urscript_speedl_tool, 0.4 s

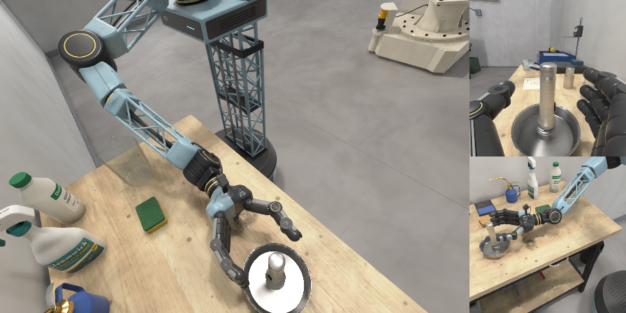R 3 442 125, 56 -5 -83, -83 2 -56, 108, tips 0 -67 176, 30 65 179, 0 65 179, -30 65 179. Camera 581, -10 76 64, 99 13 0

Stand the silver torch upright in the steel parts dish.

speedl(in_tool([0.107, -0.004, -0.076, 0.00, 0.00, 0.00]), a=5)
rq_move(30)
set_thumb([0.000, -0.022, -0.001])
set_index([0.000, 0.023, 0.000])
set_middle([0.000, 0.018, -0.002])
set_ring([0.000, 0.020, 0.000])
